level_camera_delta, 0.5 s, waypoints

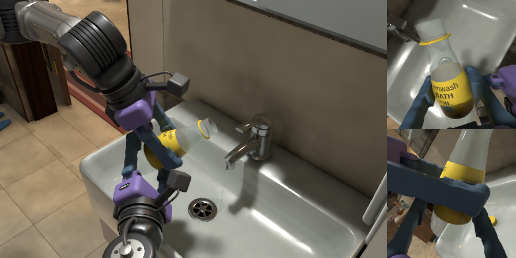R -59 434 450, 1 0 100, 57 82 -1, 74. L -23 412 445, 50 87 -1, -1 0 -100, 46. Camera 1401, 2 64 77, 100 -3 0

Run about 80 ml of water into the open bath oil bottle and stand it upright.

R500500465500500499500 L500520510500498500491
